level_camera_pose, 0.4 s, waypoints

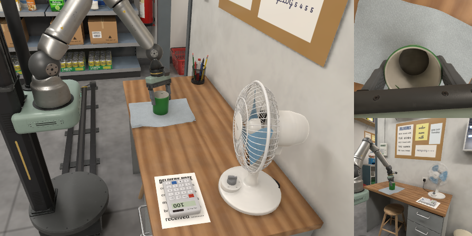R -50 636 1109, 16 97 -20, -79 0 -62, 79. Base. Camera 709, 2 55 83, 100 -4 0
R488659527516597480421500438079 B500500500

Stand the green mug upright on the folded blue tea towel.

R488660527516597480421500438110 B500501500
